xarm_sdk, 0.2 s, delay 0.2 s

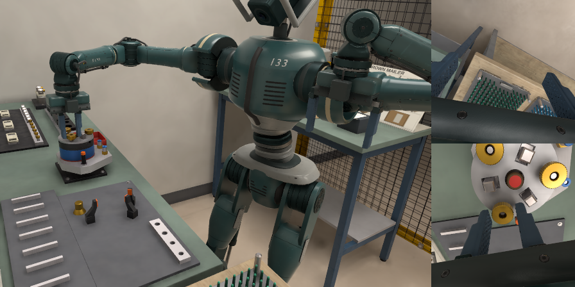R 445 -433 140, 1 0 -100, -97 23 -1, 32. L 253 291 302, 0 0 -100, 0 100 0, 110. Base. Camera 934 519 536, -72 -58 -38, -64 76 6
right.set_servo_cartesian([444.6, -433.0, 139.5, -179.7, 0.1, -103.3])
right.set_gripper_position(249)
left.set_servo_cartesian([252.8, 290.7, 301.9, -179.9, 0.1, -179.9])
left.set_gripper_position(850)
base.move(0.0, 0.0, 0.0)

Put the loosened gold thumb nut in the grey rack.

right.set_servo_cartesian([445.2, -432.9, 139.7, -179.8, 0.0, -96.9])
right.set_gripper_position(2)
left.set_servo_cartesian([252.9, 290.9, 301.8, -179.9, 0.1, -179.9])
base.move(0.0, 0.1, 0.0)
